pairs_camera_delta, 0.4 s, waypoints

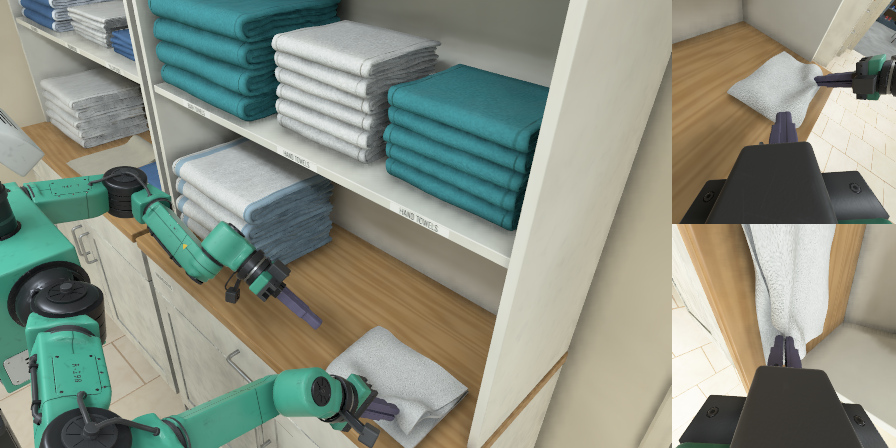R 94 327 908, 61 38 70, 60 -80 -9, 3. L -41 187 1004, 74 67 4, -17 25 -95, 0. Camera 810, 0 -84 -55

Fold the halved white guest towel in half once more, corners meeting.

R: position x=-1 y=+13 z=-9 rotation rx=+0.5 ry=-0.9 rz=-2.1 grip=-3 | L: position x=+0 y=+0 z=+0
